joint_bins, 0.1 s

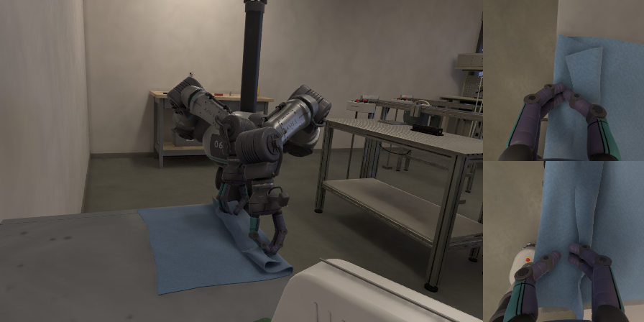R joints 121 -22 58 62 -58 -58 108, 365 140 912, 32 14 -94, 80 -57 19, 7, tips 0 -9 94, 8 11 96, -8 9 96. L joints 122 17 24 57 -50 -63 152, 478 263 913, 20 27 -94, 70 -71 -5, 0, tips 0 5 96, 8 -4 97, -8 -3 96. Torso joints 242. Camera 988 417 1193, -89 -38 -24, -40 91 6

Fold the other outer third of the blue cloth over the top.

127 130 128 130 128 130 127 76 128 126 128 128 128 128 128 129 128 127 127 128 126 129 127 128 17 128 129 128 128 127 128 128 126 128 128
